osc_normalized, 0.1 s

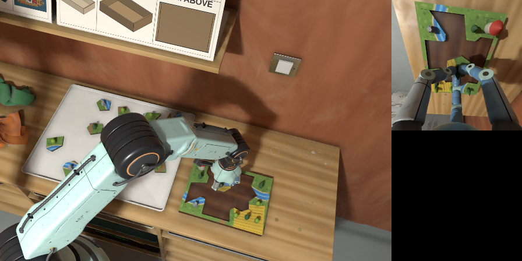R 398 -386 111, 0 1 -100, 91 -41 -1, 8, tips 0 -10 145, 11 6 145, -12 6 146. Base. Camera -83 -381 1200, 51 10 -85, 27 -96 4

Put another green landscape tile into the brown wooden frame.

[-0.025, -0.113, -0.017, 0.014, 0.008, -0.054, 0.88, 0.000, 0.000, 0.000, 0.000, 0.000, 0.000, 0.000, 0.000, 0.000, 0.000, 0.000, 0.000]
